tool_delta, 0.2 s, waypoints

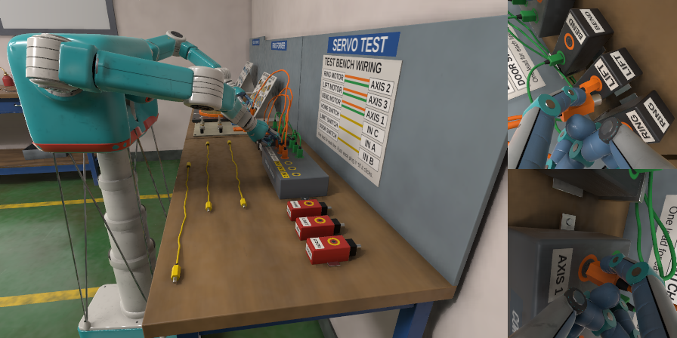R 78 345 1061, 69 65 32, 71 -52 -47, 0, tips 0 26 78, 19 0 126, 0 20 126, 16 0 92. L -26 273 1303, 58 71 -40, -81 53 -24, 0, tips 0 -26 79, 17 0 126, 0 -19 126, 15 0 92. Base. Camera 1256, 0 39 92, 100 0 0

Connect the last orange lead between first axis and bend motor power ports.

R498498502500500500500t500497506i490500496m500487495r505500490 L500500500t500502506i486500494m500514494r503500492
